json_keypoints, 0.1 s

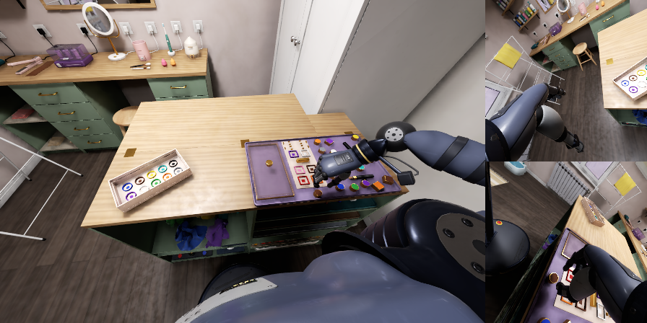R 278 -374 65, 1 0 -100, 34 94 0, 15, tips 16 24 123, 16 65 124, 6 44 73, -10 40 65, -21 39 59. L 381 421 309, 0 0 -100, -97 -26 0, 96, tips 15 12 123, 21 -106 124, 4 -106 125, -13 -107 122, -28 -104 102. Camera 120 -28 533, 58 -23 -78, -37 -93 0
{"right": {"points": [277.0, -374.5, 185.4, 271.8, -390.9, 65.4, 283.6, -357.9, 65.5], "thumb": [15.7, 24.2, 123.3], "index": [16.2, 64.9, 123.7], "middle": [6.3, 43.6, 72.9], "ring": [-9.8, 40.1, 65.2], "little": [-21.1, 39.3, 58.6]}, "left": {"points": [380.1, 420.9, 429.3, 324.6, 405.8, 309.0, 436.6, 435.9, 309.5], "thumb": [15.0, 12.0, 123.1], "index": [21.1, -105.7, 124.2], "middle": [4.0, -106.2, 125.3], "ring": [-12.6, -106.9, 121.5], "little": [-28.2, -104.4, 102.2]}}

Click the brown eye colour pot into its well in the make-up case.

{"right": {"points": [275.6, -372.8, 181.4, 270.8, -390.3, 61.3, 281.7, -355.2, 61.4], "thumb": [14.7, 20.2, 124.3], "index": [15.2, 73.8, 125.7], "middle": [6.3, 43.6, 73.9], "ring": [-9.8, 40.1, 66.2], "little": [-21.1, 39.3, 59.6]}, "left": {"points": [380.0, 420.9, 429.5, 324.5, 405.8, 309.2, 436.5, 435.9, 309.7]}}
